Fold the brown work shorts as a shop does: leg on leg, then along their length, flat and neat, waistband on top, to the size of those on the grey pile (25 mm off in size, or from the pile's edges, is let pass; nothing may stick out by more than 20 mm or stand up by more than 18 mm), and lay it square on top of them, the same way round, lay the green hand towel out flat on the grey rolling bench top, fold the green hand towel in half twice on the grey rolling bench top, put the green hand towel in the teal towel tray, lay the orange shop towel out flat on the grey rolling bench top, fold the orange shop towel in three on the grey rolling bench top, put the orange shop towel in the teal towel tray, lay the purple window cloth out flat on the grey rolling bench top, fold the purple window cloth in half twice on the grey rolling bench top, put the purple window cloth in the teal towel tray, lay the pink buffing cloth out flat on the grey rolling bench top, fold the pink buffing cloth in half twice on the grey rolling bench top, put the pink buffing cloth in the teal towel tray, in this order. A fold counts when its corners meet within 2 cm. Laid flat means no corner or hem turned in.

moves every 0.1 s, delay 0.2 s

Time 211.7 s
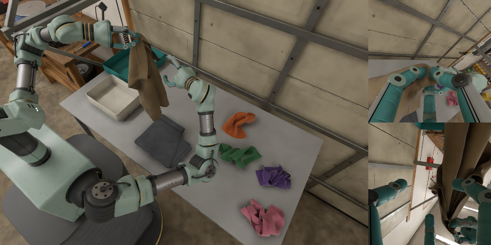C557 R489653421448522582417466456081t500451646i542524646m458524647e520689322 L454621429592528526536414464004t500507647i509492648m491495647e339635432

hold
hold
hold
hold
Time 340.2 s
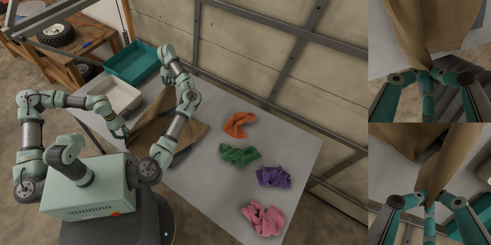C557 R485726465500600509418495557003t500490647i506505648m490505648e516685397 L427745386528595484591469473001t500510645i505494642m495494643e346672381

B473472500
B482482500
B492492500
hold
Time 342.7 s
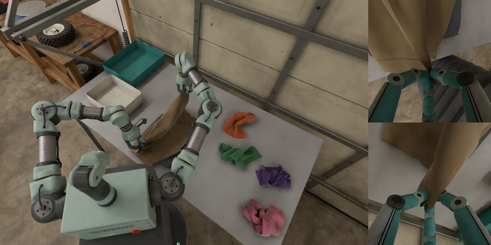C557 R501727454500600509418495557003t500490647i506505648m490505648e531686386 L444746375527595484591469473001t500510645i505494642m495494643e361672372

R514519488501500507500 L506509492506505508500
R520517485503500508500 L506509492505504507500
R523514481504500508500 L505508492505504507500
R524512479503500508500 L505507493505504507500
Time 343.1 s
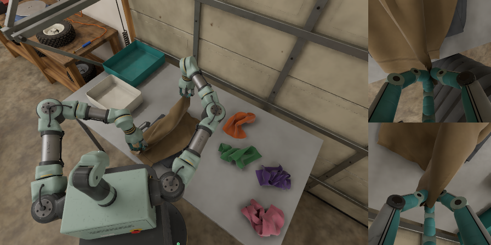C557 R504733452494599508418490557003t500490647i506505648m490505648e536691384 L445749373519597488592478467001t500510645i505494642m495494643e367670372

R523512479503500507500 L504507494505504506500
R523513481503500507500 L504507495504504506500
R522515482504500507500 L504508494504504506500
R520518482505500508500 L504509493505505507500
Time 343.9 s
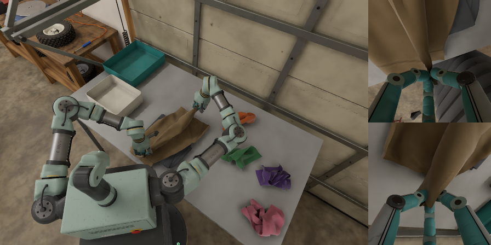C557 R521745440475595518422469555003t500490647i506505648m490505648e560705365 L449756370501600498589498455001t500510645i505494642m495494643e385666372

R513525489505500508500 L503511495504504506500
R513526490506500508500 L503511495505504506500
R512528490506500508500 L503512494505504506500
R511528490506500507500 L503512495505504506500
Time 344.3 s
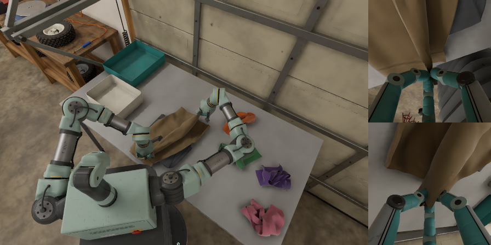C557 R527755435465590525426457552003t500490647i506505648m490505648e568711352 L450761368493600504587508451001t500510645i505494642m495494643e396666372

R509529491505500507500 L502513495504504506500
R508528492505500507500 L502513496504504506500e521511499
R506528493505500506500 L502513496504503505500
R505525494505500505500 L502512497503503505500e515516501
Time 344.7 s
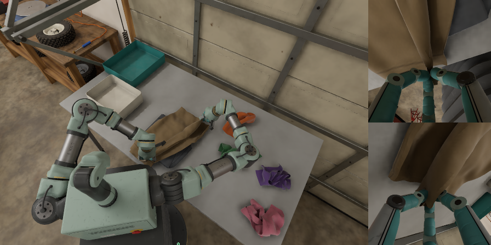C557 R530765433457585530430448549003t500490647i506505648m490505648e571713346 L452766367486599509583517447001t500510645i505494642m495494643e403667371

R502520495504500504500 L501509497503502504500
R501515496502500503500 L501507497502502503500e507514502
R500507498501500502500
hold
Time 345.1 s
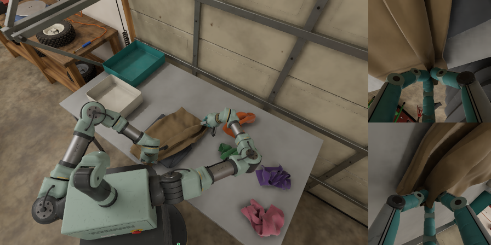C557 R532775431451580535435440546003t500490647i506505648m490505648e573716341 L452771366480597514580525445001t500510645i505494642m495494643e409672371

L499499499
hold
R499499498
Rt500513493 Li493507495m507507495
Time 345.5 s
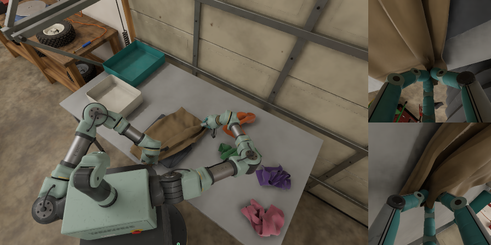C557 R533777431450579535435439545003t500490647i506505648m490505648e573717341 L452771366479597515579526444001t500510645i505494642m495494643e409673371

R499498498t500506495i489492491m511494491 Lt500496497i499504498m502504498
R499497499t500493499i505501497m498502497 L499499498t500508500i510498502m491497502e498506503
R500496498t500484500i516508499m488507499 Lt500515502i517493504m483493504
R500495498t500483501i518509500m486509500 L499498498t500515502i518491504m482492504e495510504
R500495497t500488501i514508501 Li512494503m488494503
R500495497t500496500m495503500 Lt500504500i505497501m495497501
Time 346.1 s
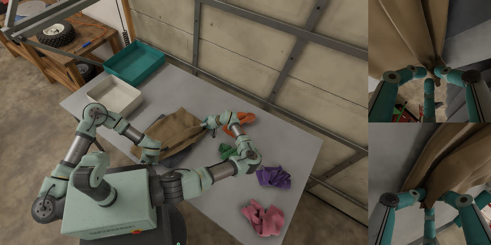C557 R533776431450579535435439545026t500477646i517510646m482510646e573716341 L452771366479597515579526444028t500523646i518489646m482489646e408675372

R501494497i502501500m499501500 L500497499m499499500
R502494497 L500497498
Rt500501500i499500500
Rt500505499i493497498m506496498
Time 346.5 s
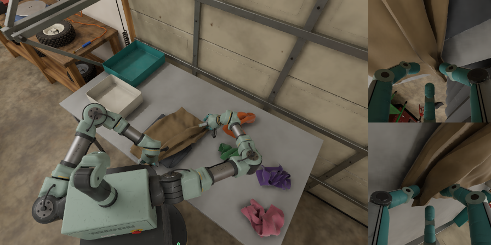C557 R533775430450579535435439545038t500473646i523513646m477514646e573716340 L453771366479597515579526444038t500527646i523487647m477487647e408676372

Rt500510496i488493495m511493495
Rt500510496i487492494m513492494
Rt500505499i494496498m506496498
Rt500500501i501500501m500500501
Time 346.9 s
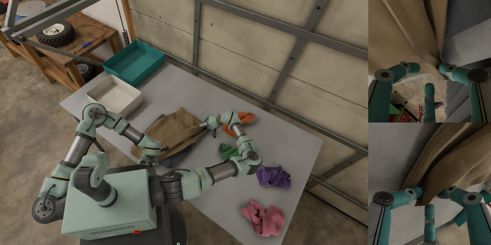C557 R534775430450579535435439545017t500482643i514508642m486508642e573716340 L453771366479597515579526444037t500527646i523487647m477487647e408676372

Rt500498502i504502503m496502503
Ri504502503m496502503
Rt500498501i503502502m497502502
Rt500499501
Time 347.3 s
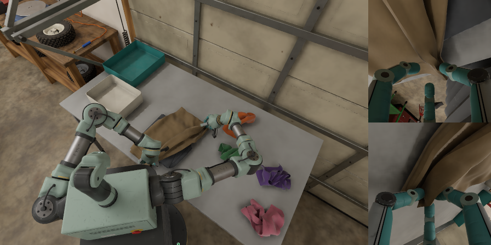C557 R534775430450579535435439545020t500481645i515508644m485508644e573716340 L453771366479597515579526444037t500527646i523487647m477487647e408676372

R501498498t500499501i502501501m498501501 L501499498
R504499496t500499501 L503499496
R509498492i501501501 L506498494
R513497489m499501501 L508496492
R517494486 L510494491
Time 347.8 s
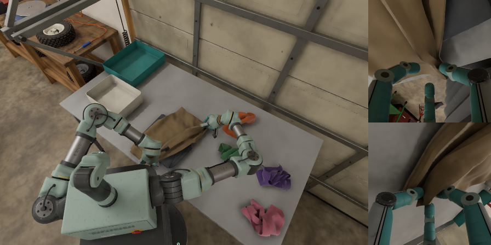C557 R535775429450579535435439545023t500480646i517509646m483509645e574715340 L453771365479597515579526444037t500527646i523487647m477487647e408676372

R519493485 L510491491
R518489486499500498500 L508487494499500499500
R516485487498500496500t500494501i506503501m495503501 L504483498498500496500
R513480488496500495500m495503500 L500480501496500495500
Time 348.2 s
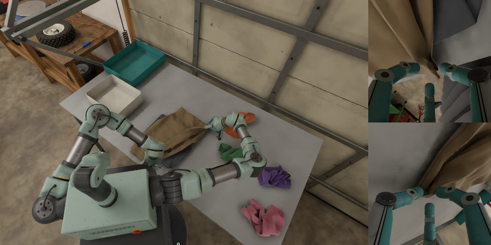C557 R542773424450579535435439546025t500480646i517510646m482510646e576710335 L458768362479597515579526444037t500527646i523487647m477487647e412675371

R509477489496500494500t500495500 L497478503496500495500
R505476490496500495500 L496478503497500496500
R503477492497499495500 L497478502497500496500
R502480494497499496500 L497481501498500497500
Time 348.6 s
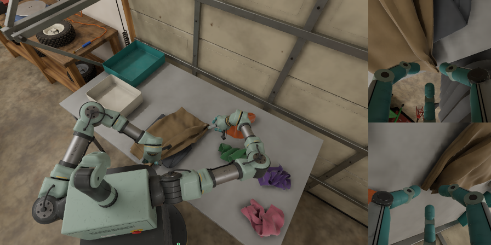C557 R546766421456584532431446548036t500474647i523513647m478513646e578705332 L458761363485598511580518443038t500527646i523487647m477487647e405671371

R500483496 L498484500498500497500
R499488497499500499500 L497489500
L498494499
hold
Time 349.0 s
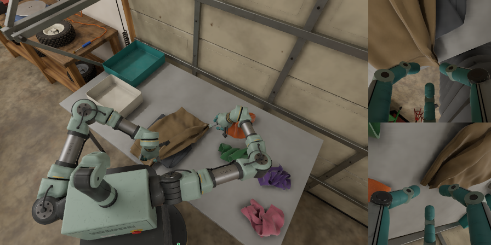C557 R547761419459586529429449549037t500474646i523513647m477513646e578704332 L457756364488599508581514443038t500527646i523487647m477487647e401669371

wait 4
R499499499
hold
hold
hold
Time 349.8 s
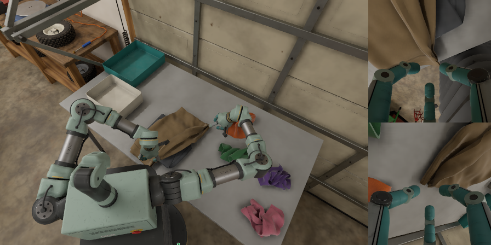C557 R547760419459586529429450549037t500474646i523513647m477513646e578703332 L457755364489599508581514443038t500527646i523487647m477487647e400668371

Rt500501500
Rt500507501i498500502m501499503
Rt500528500i497501506m499500507
Rt500547492i492499507m504497508
Rt500550483i495501507m508495506
Ri492498502m507495502
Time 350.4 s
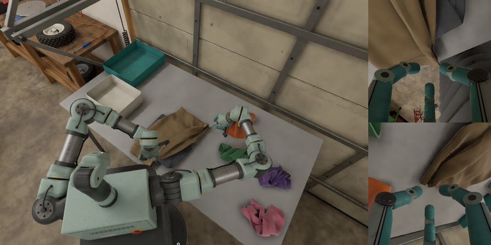C557 R547760419459586529429450549027t500490648i522514651m476514651e578703332 L457755364489599508581514443038t500527646i523487647m477487647e400668371

Ri495499500m505497500
Rm503498500
Rt500496503i496497497m504498496
Rt500488508i496495484m506497483
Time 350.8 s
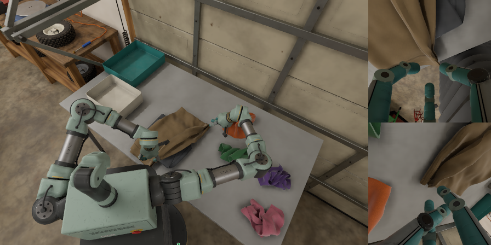C557 R547760419459586529429450549032t500532631i515513655m483509655e578703332 L457755364489599508581514443038t500527646i523487647m477487647e400668371

Rt500478512i500496465m502499464
Rt500476512i505499458m496503459
Rt500479509i507502472m494504473
Rt500482508i502503485m498504486
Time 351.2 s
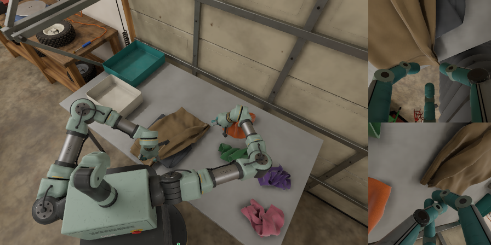C557 R547760419459586529429449549015t500522637i511506633m489504632e578703332 L457755364489599508581514443038t500527646i523487647m477487647e400668371

Rt500492503i503502494m497503494
hold
R499498499500500499500
R498498499501497498500 L498498500500499500500
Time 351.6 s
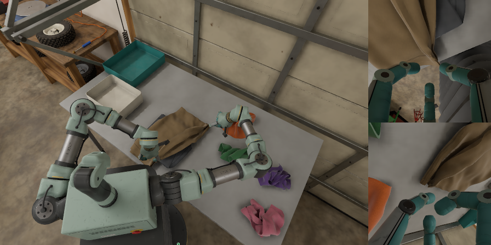C557 R547760419459586529429450549009t500501646i516509610m484509610e578703332 L457755364489599508581514443038t500527646i523487647m477487647e400668371

R496498500502493497500m500500499 L497497502
R495498501503489496500 L495496504500498499500
R493498502503486494500 L493495505500498499500
R492497502504483493500 L491494506499497499500
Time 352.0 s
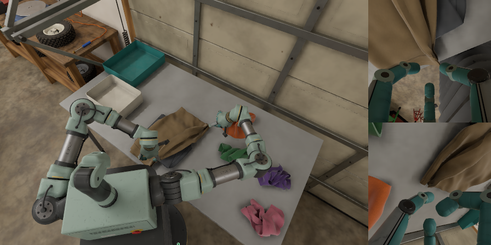C557 R547760419459587528426450546010t500500647i517509609m483510609e578704332 L457755364489599508581514444038t500527646i523487647m477487647e400668372

R490498502504480492500 L490493507499497499500
R491497503505479492500 L489493508499497498500
R490498503505479492500 L489494508500497498500
R490498504505480492500 L489495508500497498500
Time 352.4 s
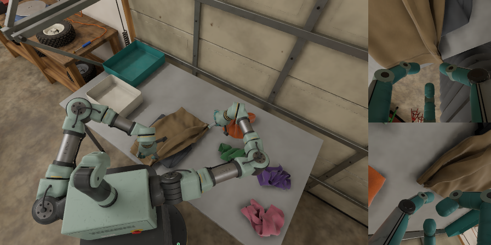C557 R544760421461589523414456524010t500500647i517509609m483510608e576707337 L454753367490599506584512447038t500527646i523487647m477487647e394667372

R490498503505480491500 L489495508500497499500
R491498503505479491500 L489494508499497499500
R491498502505479491500 L488493508499497499500
R490498503505479492500 L488493509500497499500
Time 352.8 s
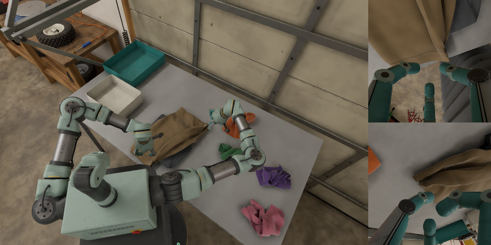C557 R541760422465592520406465498010t500500647i517509609m483510608e574709342 L450751370492599506586510450038t500527646i523487647m477487647e389666372

R489497503505480492500 L488494509500497499500
R488497503505480492500 L489495509500497498500
R489499503504480492500 L489495509499497498500
R489499504505479492500 L489496510499497498500
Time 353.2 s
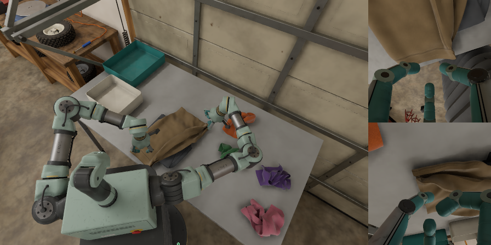C557 R538759423469594517407474475010t500500647i517509609m483510608e572710345 L446750374493600505588509453038t500527646i523487647m477487647e385666372

R489499504505479492500 L488496511499497499500
R489498504505479491500 L488497512500497499500
R489498504504480492500 L488496512500497499500
R489498504503479493500 L488497512500496499500
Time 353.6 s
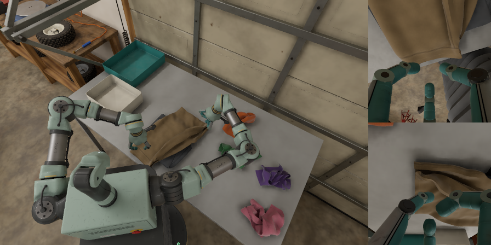C557 R534760425475596515416487447010t500500647i517509609m483510608e569711350 L442748378495600503590506456038t500527646i523487647m477487647e378666372

R488499504502478494500 L487497511500495499500
R487500505501478495500 L487496511500494499500
R487501504500478495500 L487495511500494499500
R487501504500478495500 L486495512500494499500
